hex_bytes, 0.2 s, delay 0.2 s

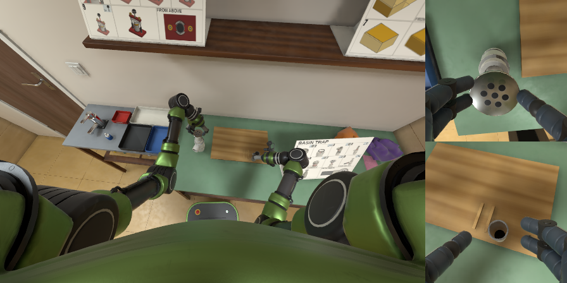R 278 809 341, -16 82 55, 96 0 27, 55, tips 0 -37 145, 12 36 147, -12 36 147. L -84 748 445, 1 100 -2, 95 -2 -30, 49, tips 0 32 145, 12 -33 146, -12 -34 146. Base. Camera 1764, 0 89 46, 100 0 0

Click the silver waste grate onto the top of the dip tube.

8008008008008008008E7800800800800800800800800800803804841800800800BAC800800800800800800800800800800800800
